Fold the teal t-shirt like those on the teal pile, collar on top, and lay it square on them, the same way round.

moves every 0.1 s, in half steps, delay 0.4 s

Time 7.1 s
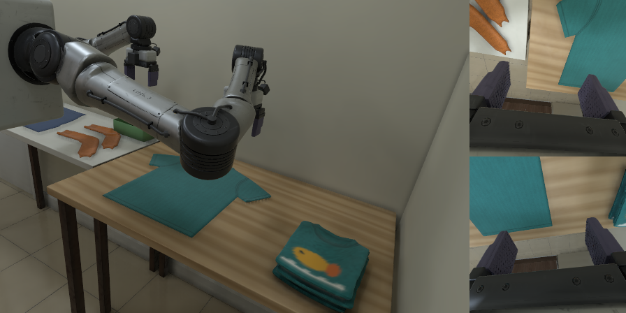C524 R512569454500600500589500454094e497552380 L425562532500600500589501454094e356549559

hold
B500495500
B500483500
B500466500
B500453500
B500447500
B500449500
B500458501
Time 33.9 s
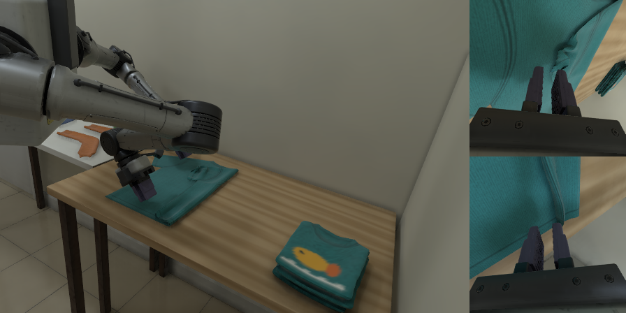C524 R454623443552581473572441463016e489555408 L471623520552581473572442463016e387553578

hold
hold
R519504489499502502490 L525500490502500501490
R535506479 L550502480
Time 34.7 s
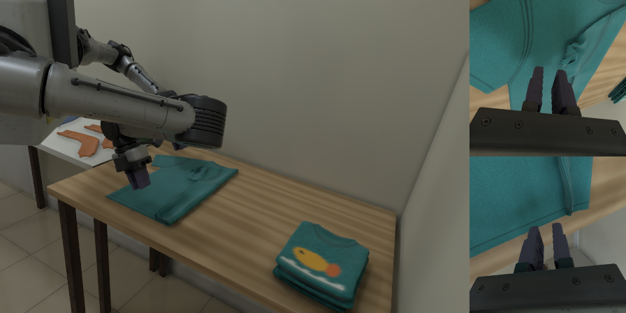C524 R450618445540589479579455459016e491551406 L468618522539590479580456458016e387548579

R538510481501502503500 L549508481
R538512481 L547512481502500501500
R537514478 L545514480502500501500
R539516479 L545516480
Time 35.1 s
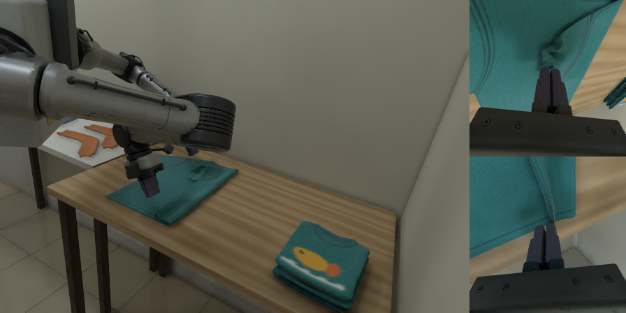C524 R459620440538590479580457459002e495548396 L480619516538590480580457458001e399557576

R539516479 L543518481
R534518481 L539520483
R522520486 L525524490
R509522495 L511524496
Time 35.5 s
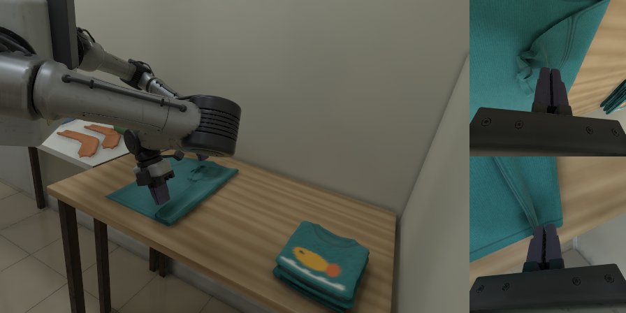C524 R467622436537591479580458458002e497547388 L490622512537591481581459458001e409562572

R499522502 L496526503
R493522505 L488526506
R490516506 L483520507
R488510506 L483510507
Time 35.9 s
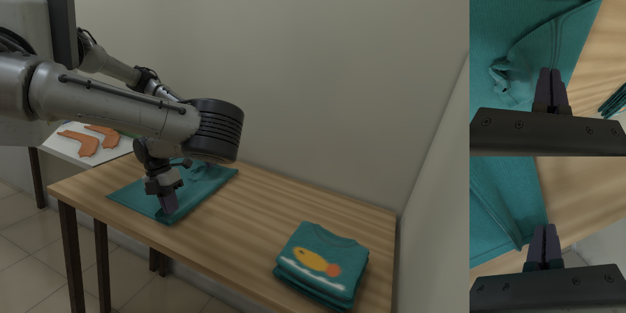C524 R474626432537590479580457458002e498547382 L497626509537591481581458458001e416567568

R486504506 L481502511
R485502508 L479502512
R482502509 L476502513
R481502511e496502518 L473502514
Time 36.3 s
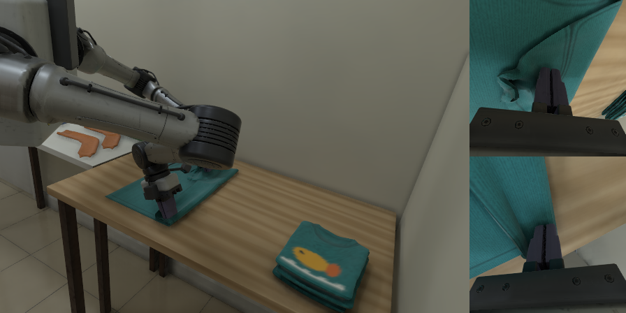C524 R472630433537591479580457458002e497551383 L495631510537591481581458458001e415569568

R479500512 L471500515
R475500515 L470502516
R473502514 L467502517
R471500515 L467500517
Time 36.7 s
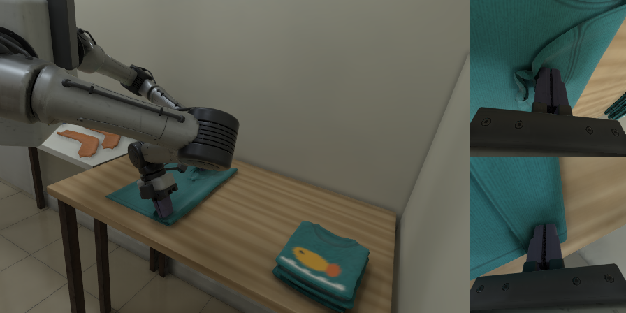C524 R469631435537590479580457458002e496552386 L490631512537591481581458458001e411568570

R471500515 L464500518
R470500516501500503500 L464500518
R467500517 L463500517501500503500
R464498518503500504500 L463498517502500505500
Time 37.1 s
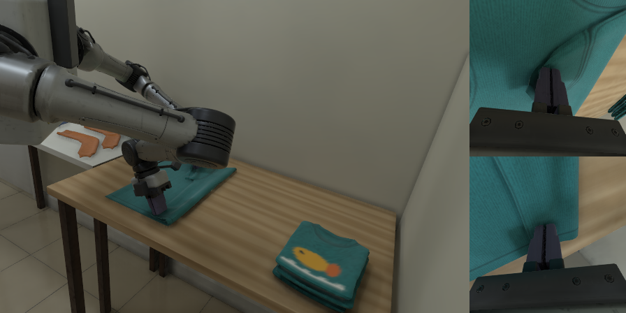C524 R464631437537590479580457458002e495554390 L484631516537591481581458458001e405565572

R458492522506500512500 L457492519506500512500
R452486526509500518528e497506512 L453484519509500518529
R444480528510500520500 L450478520510500520500
R440476531512500521500 L448478521510500520500
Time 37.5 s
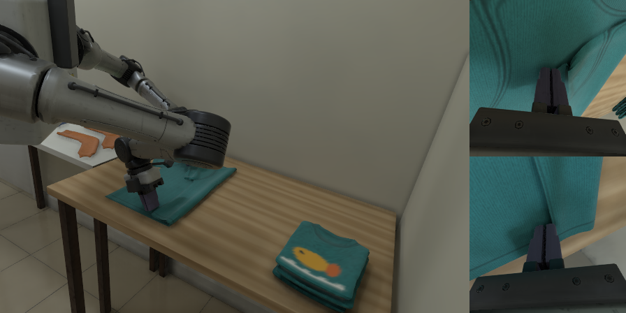C524 R457631441536591480581459458002e493557395 L476631520536591482581459458001e398561575

R438484532512500521500 L442484523512500521500
R439494530510500520500 L441494525512500521500
R440500529510500520500 L439500524510500520500
R439502530510500520500 L437504525510500520500
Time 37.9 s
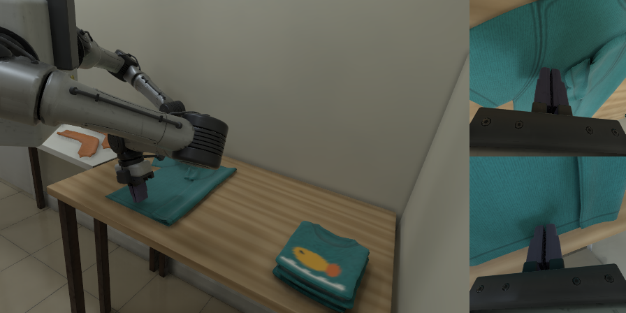C524 R447628447525596486585472456004e491559399 L466628524525596487585472456002e394556577

R439506530510500520500 L436506527510500520500
R441508529511500519500 L437508525508500520500
R464506520507500512500 L459506516505500513500
L484502506
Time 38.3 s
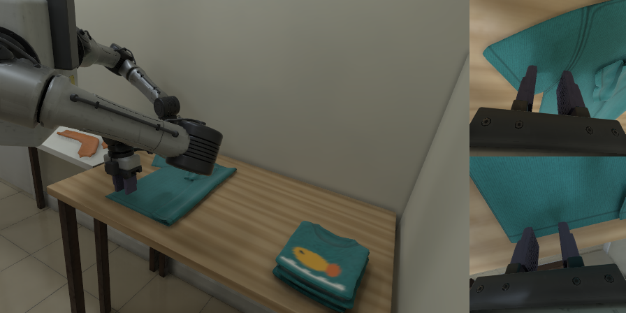C524 R434626453510599494588488454030e489564401 L453627529511599495588488454030e389551579

L502500501
hold
R498500499
hold
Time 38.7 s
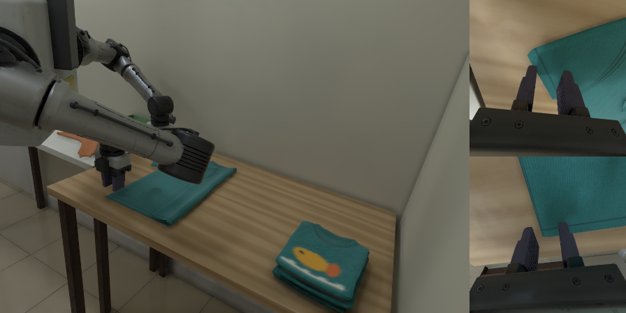C524 R424627459499600500589500454030e485570404 L443628534500600500589501454030e384548579

L508496497500506500540
L524488492500520500540
L537482489500528500540e530508499
L539480488500532500540
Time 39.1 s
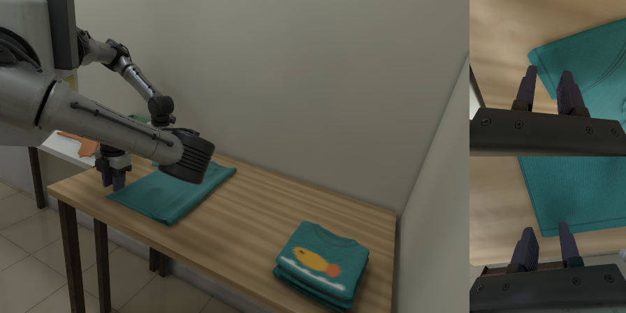C524 R424627458499600500589500454030e485570404 L443628534499600500589501454030e384547579

L541480489500532500540
L542482487500532500540
L543486485500534500500
L544488483500534500500
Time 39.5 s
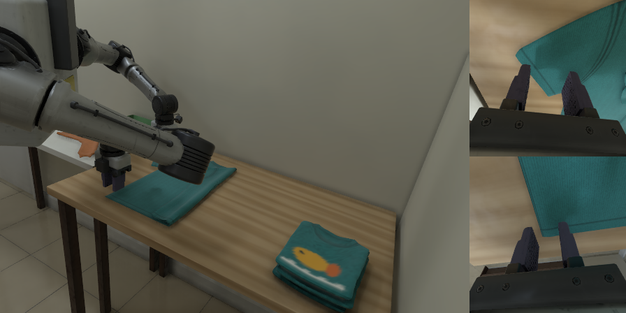C524 R424627458499600500589500454030e485571404 L448625532500600500581501442050e387549579

L545490484500532500500
L547492485500532500500
L545496484500532500500
L546498482501532498500
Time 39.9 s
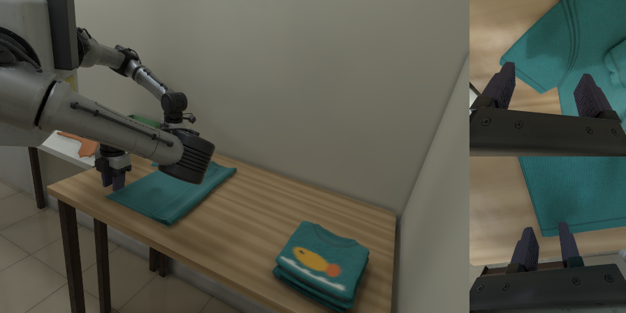C524 R424627458499600500589500454030e485571404 L457622529500600500565501424086e394552578

L549500481501532498500
L554502480500532500500
L560504478500532500500
L562504477500532500500
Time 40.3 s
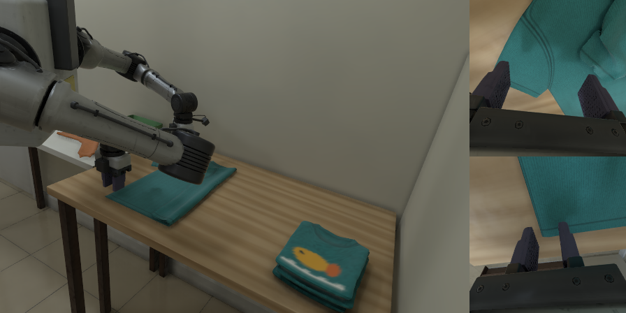C524 R424627458499600500589500454030e485571404 L466620526500600501545501411094e403555576

L562504477500532500500e560510473
L563506475500532500500
L561508474501532498500
L556510476501532498500
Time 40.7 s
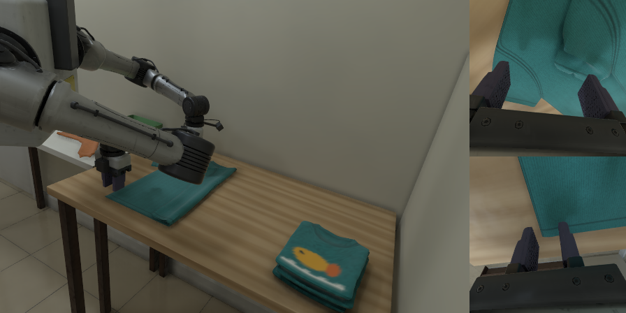C524 R424627458499600500589500454030e485571404 L478621521500600501523501403094e413559572

L550510480500532500500
L542510482500532500500
L534512485500530500500
L528514489500528500500
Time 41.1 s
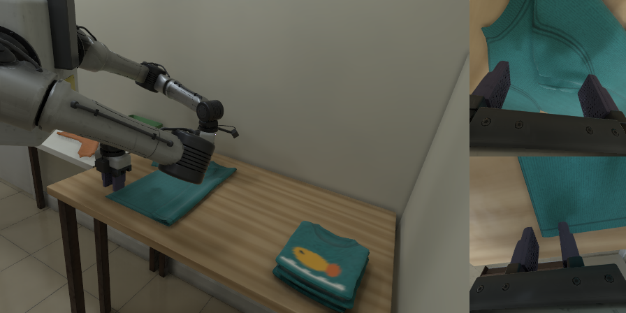C524 R424627458499600500589500454030e485570404 L491622516500600501500501400094e426562566

L522518491500526500500
L517520493501524498500
L513524495501524498500
L509526495500524500500
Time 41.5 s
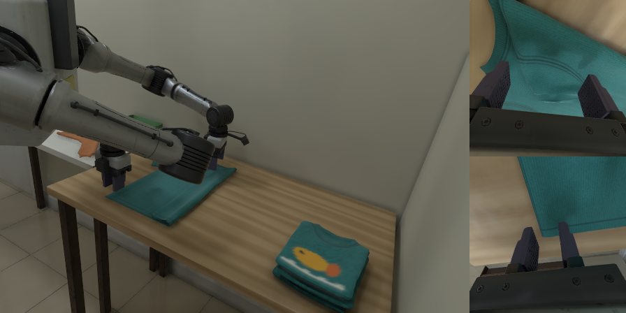C524 R424627458499600500589500454030e485570404 L499625512500600501477501403094e434564560

L505522498500518500500
L503512499
L502502501500502500500
hold
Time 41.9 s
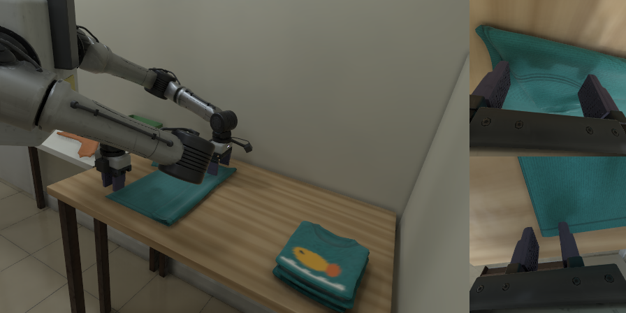C524 R424627458499600500589500454030e485570404 L503629511501600501460501408094e437565557

hold
hold
L500502500
hold
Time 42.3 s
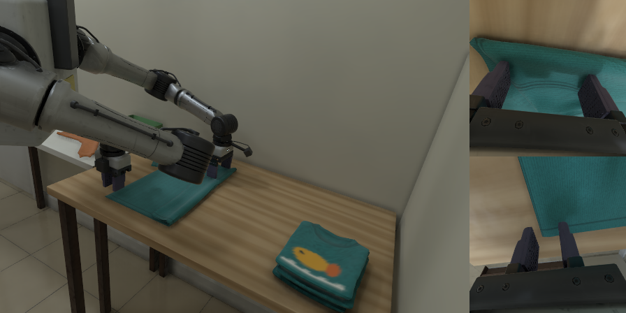C524 R424627458499600500589500454030e485570404 L503632511500600501454501411094e438566556

hold
hold
L500502500
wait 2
L501502498
L506502496500502500500
